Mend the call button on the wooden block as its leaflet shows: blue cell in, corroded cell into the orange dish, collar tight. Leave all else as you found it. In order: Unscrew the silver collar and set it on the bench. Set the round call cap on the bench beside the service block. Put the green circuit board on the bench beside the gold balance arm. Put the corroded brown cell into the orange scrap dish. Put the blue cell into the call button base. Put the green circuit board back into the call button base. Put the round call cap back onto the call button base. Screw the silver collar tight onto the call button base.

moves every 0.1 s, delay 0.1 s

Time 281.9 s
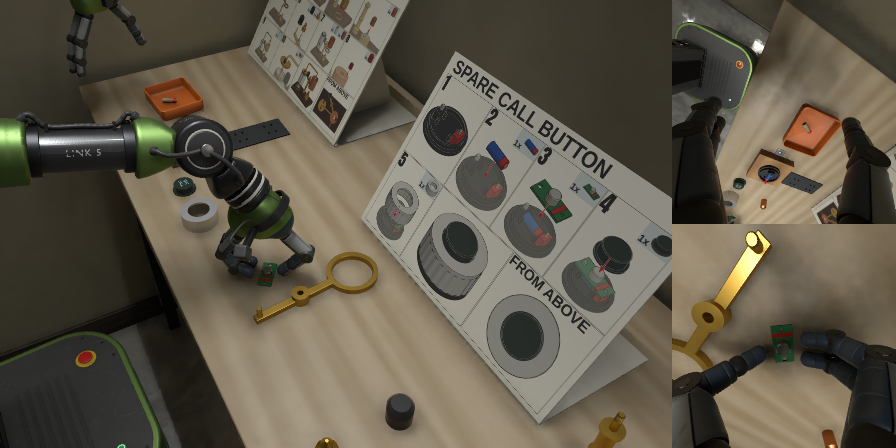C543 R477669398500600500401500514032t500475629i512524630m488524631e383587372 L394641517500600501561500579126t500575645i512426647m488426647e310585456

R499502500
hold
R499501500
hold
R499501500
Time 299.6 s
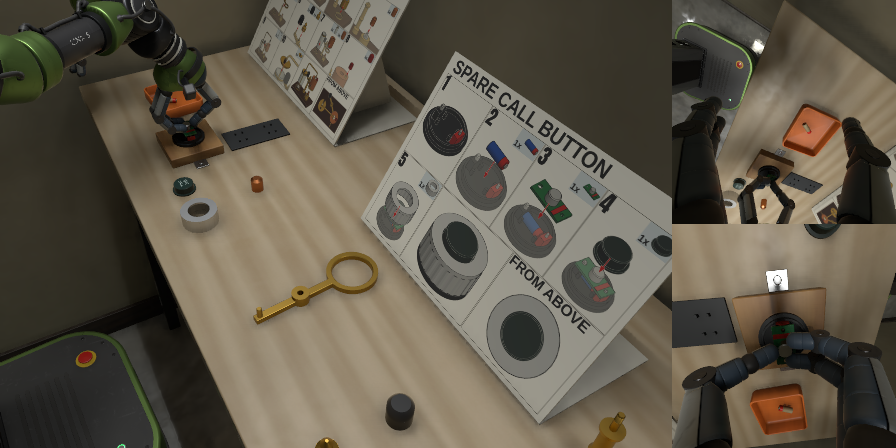C543 R434660480495600497412494452006t500486629i512511630m488509630e392584395 L393641517500600501561500579126t500575645i512426647m488426647e310585456

hold
hold
hold
hold
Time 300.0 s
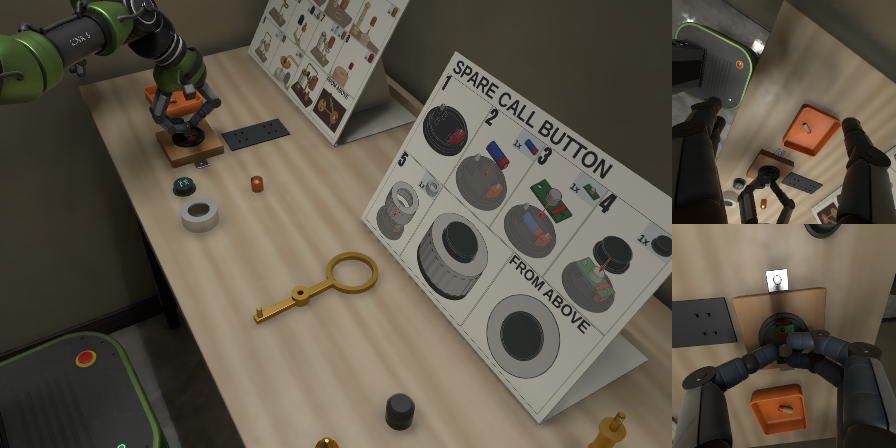C543 R434660480495600497412494452007t500486629i512511630m488509631e392584395 L393641517500600501561500579126t500575645i512426647m488426647e310585456

R499500499
R499501498
hold
R500501498
R500501499
R499502499
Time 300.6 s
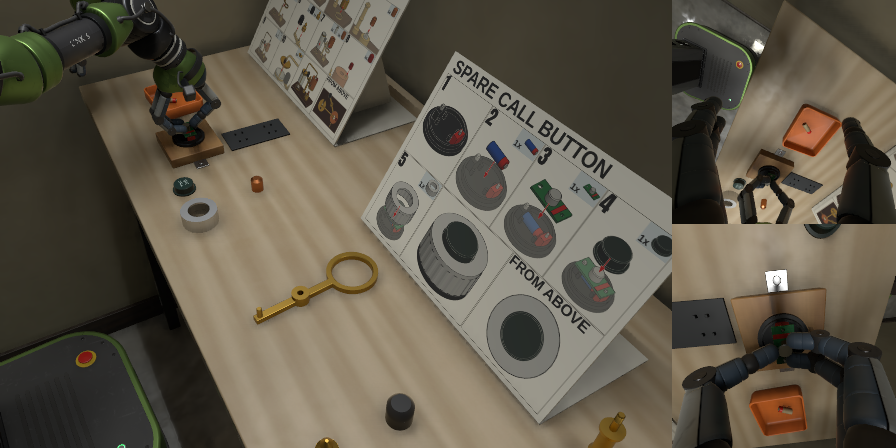C543 R434660480495600497412494452007t500486629i512511630m488509631e392584394 L393641517500600501561500579126t500575645i512426647m488426647e310585456

hold
R499501499
R500501499
Rt500502499m500499499
R500499499t500503499
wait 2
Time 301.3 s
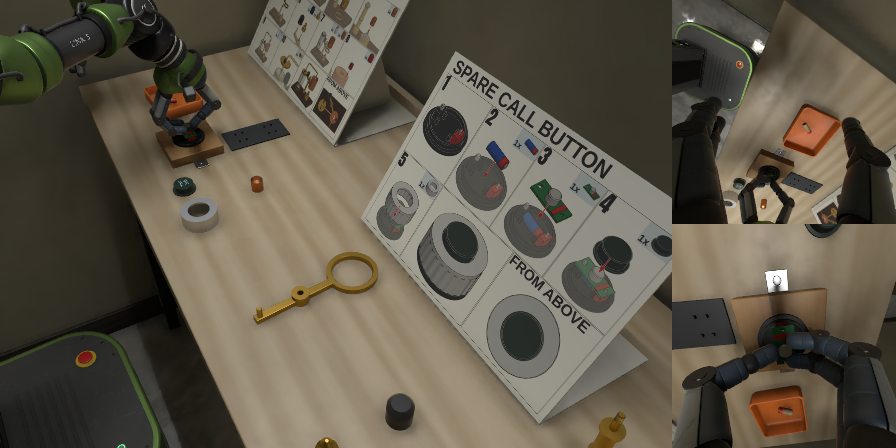C543 R434661480495600498412494452006t500487629i512511630m488509630e392584395 L393641517500600501561500579126t500575645i512426647m488426647e310585456

Rt500502499
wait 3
Rt500501500i500499500m500499500
Rt500499500i500501500m500501500
R499500499t500498500i500502500m500502500
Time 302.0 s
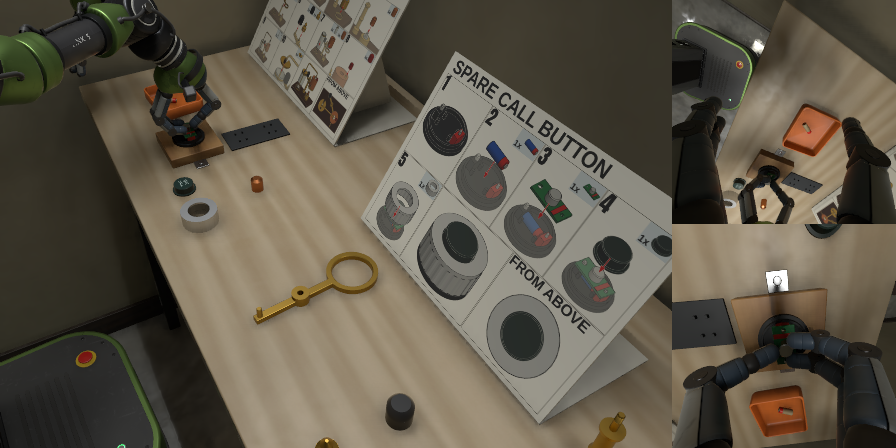C543 R434660480495600497412494452006t500487629i512511631m488509630e392584395 L393641517500600501561500579126t500575645i512426647m488426647e310585456

Rt500496500i500504500m500504500
Rt500496500i500505500m500505500
hold
Rt500499500i500503500
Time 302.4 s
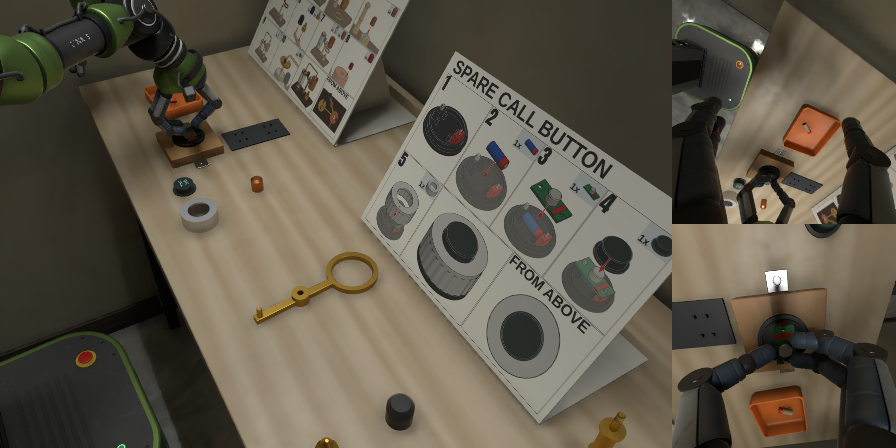C543 R434661480495600497412494452014t500483629i512515630m488513630e392584395 L393641517500600501561500579126t500575645i512426647m488426647e310585456

Rt500498500i500504500m500505500
R499498500t500497500i500504500m500505500
R499496500m500505500
R499494500t500496500i500503500m500505500
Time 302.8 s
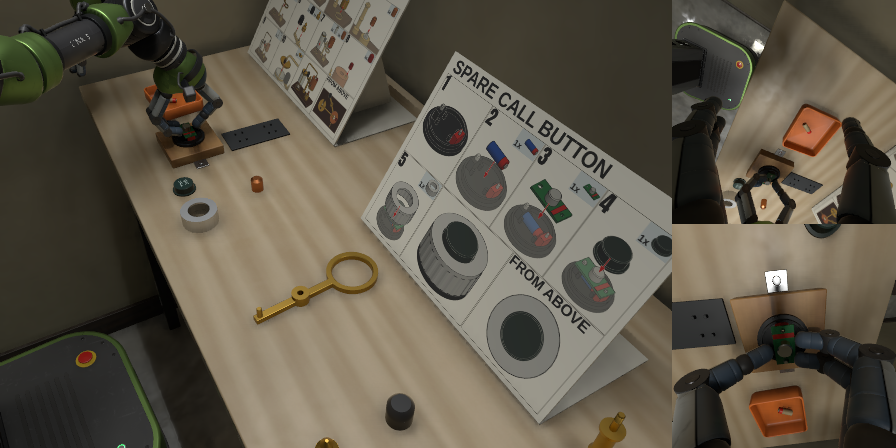C543 R434660480495600497412494452022t500480630i512520630m488518630e392584395 L393641517500600501561500579126t500575645i512426647m488426647e310585456

R499492499
R499491498501500499500t500496500i500504500m500505500
R500490498t500497500
R500490498501500498500t500495500i500505500m500505500
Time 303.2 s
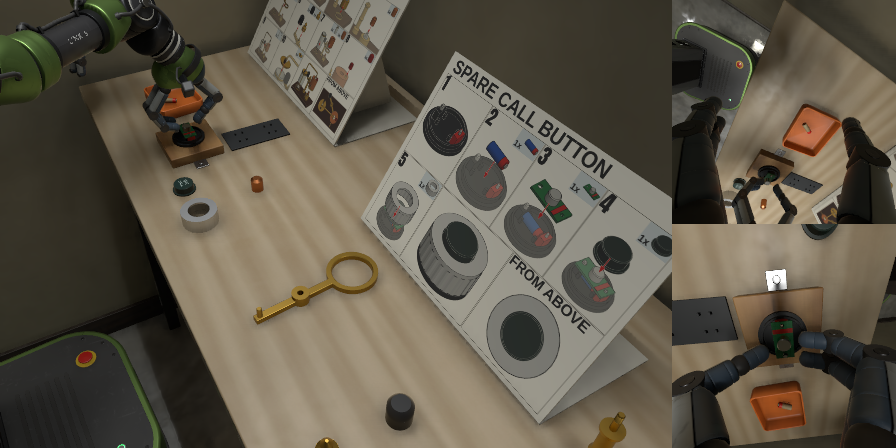C543 R434658480495600498412495452030t500476630i512523631m488523630e392584394 L393641517500600501561500579126t500575645i512426647m488426647e310585456

R500491498501500498500t500497500i500503500m500503500
R499491498501499498500t500495500i500505500m500505500
R499491499502499498500t500497500i500503500m500503500
R499491499t500496500i500504500m500504500
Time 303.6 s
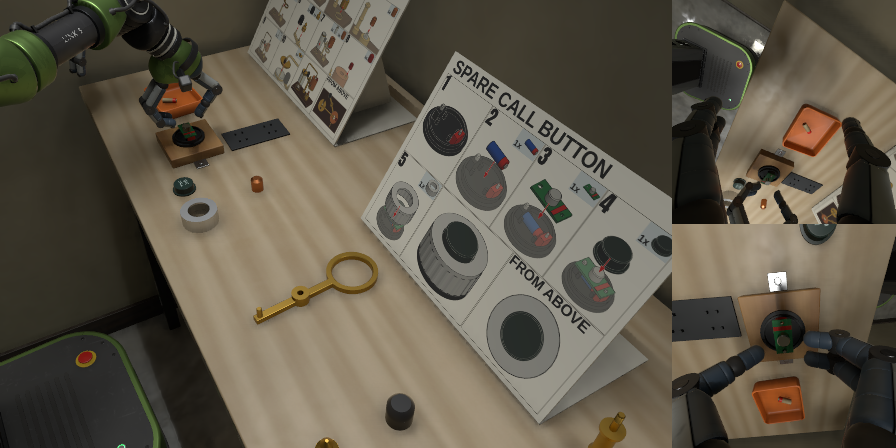C543 R434655480497600499412497452040t500471630i512528631m488528630e391585392 L393641517500600501561500579126t500575645i512426647m488426647e310585456

R500493499501500498500
R500495499
hold
hold
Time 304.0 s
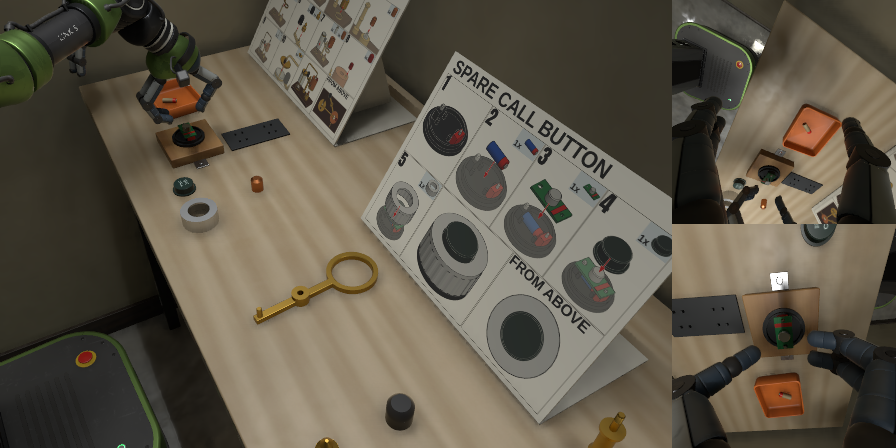C543 R434653480499600500413500452046t500468630i512531631m488531630e391585391 L393641517500600501561500579126t500575645i512426647m488426647e310585456

hold
Rt500499502i500501502m500501502
Rt500490509i500510509m500509509
Rt500475515i500525515m500525515
Rt500466513i500535513m500535513
Rt500472507i500530506m500530506
